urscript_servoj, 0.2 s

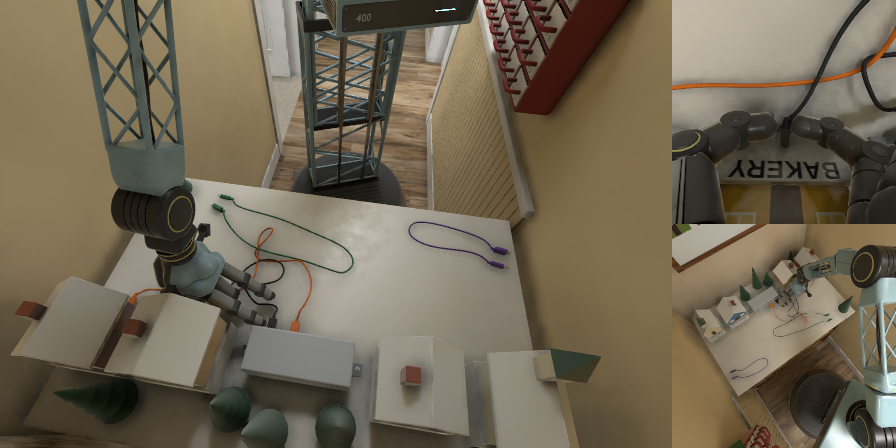R joints 55 64 17 86 -23 23 -98, 652 -514 20, 19 -3 -98, 34 94 4, 12, tips 0 -19 158, 30 125 157, 0 17 161, -30 121 161. Torso joints 657. Base. Camera 923 -321 676, -52 15 -84, 24 97 2
servoj([0.9560, 1.1255, 0.3022, 1.5066, -0.3957, 0.3970, -1.7038])
rq_move(234)
set_thumb([0.000, -0.019, 0.158])
set_index([0.030, 0.125, 0.157])
set_middle([0.000, 0.017, 0.161])
set_ring([-0.030, 0.121, 0.161])
set_torso([0.657])
set_base([0.000, 0.000, 0.0000])

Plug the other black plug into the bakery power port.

servoj([1.0091, 1.1471, 0.3714, 1.4877, -0.4070, 0.4434, -1.7916])
rq_move(239)
set_index([0.030, 0.126, 0.157])
set_middle([0.000, 0.015, 0.160])
set_ring([-0.030, 0.144, 0.136])
set_base([0.000, 0.000, 0.0021])
